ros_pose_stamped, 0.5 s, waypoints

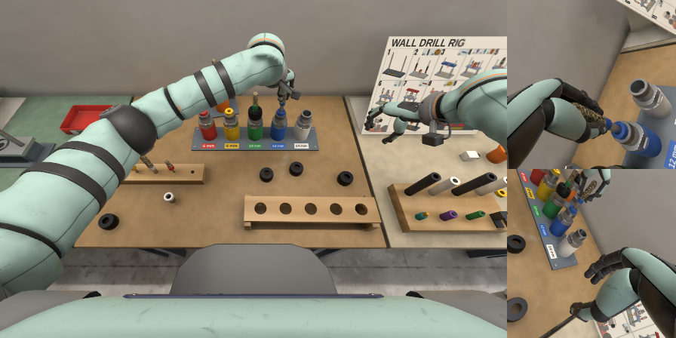R 434 -316 992, 0 0 -100, 87 50 1, 39, tips 13 14 104, 20 65 105, 6 65 105. L 572 -87 980, 6 -2 -100, -86 50 -6, 8, tips 13 -29 105, 20 -50 106, 6 -49 105. Base. Head 0 56. Camera 106 -2 1395, 49 0 -87, 0 -100 0
right_pose: {position: {x: 0.4344, y: -0.3162, z: 0.9917}, orientation: {x: 0.501, y: 0.865, z: 0.002, w: 0.001}}
right_gripper: {position: 0.0387}
right_thumb: {thumb_x: 0.0129, thumb_y: 0.0137, thumb_z: 0.1042}
right_index: {index_x: 0.0199, index_y: 0.0647, index_z: 0.1050}
right_middle: {middle_x: 0.0055, middle_y: 0.0652, middle_z: 0.1051}
left_pose: {position: {x: 0.5719, y: -0.0874, z: 0.9802}, orientation: {x: -0.499, y: 0.866, z: -0.024, w: 0.020}}
left_gripper: {position: 0.0078}
left_thumb: {thumb_x: 0.0131, thumb_y: -0.0293, thumb_z: 0.1046}
left_index: {index_x: 0.0204, index_y: -0.0501, index_z: 0.1058}
left_middle: {middle_x: 0.0057, middle_y: -0.0494, middle_z: 0.1052}
base: {forward: 0.0000, left: 0.0000, turn_left: 0.000}
head: {pan: 0.000, tilt: 0.979}

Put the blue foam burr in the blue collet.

right_pose: {position: {x: 0.4342, y: -0.3161, z: 0.9918}, orientation: {x: 0.501, y: 0.865, z: 0.002, w: 0.002}}
right_gripper: {position: 0.0390}
right_thumb: {thumb_x: 0.0130, thumb_y: 0.0133, thumb_z: 0.1039}
right_index: {index_x: 0.0199, index_y: 0.0648, index_z: 0.1050}
right_middle: {middle_x: 0.0055, middle_y: 0.0651, middle_z: 0.1044}
left_pose: {position: {x: 0.5723, y: -0.0873, z: 0.9686}, orientation: {x: -0.499, y: 0.866, z: -0.024, w: 0.020}}
left_gripper: {position: 0.0000}
left_thumb: {thumb_x: 0.0146, thumb_y: -0.0452, thumb_z: 0.0992}
left_index: {index_x: 0.0181, index_y: -0.0402, index_z: 0.1023}
left_middle: {middle_x: 0.0053, middle_y: -0.0415, middle_z: 0.1012}
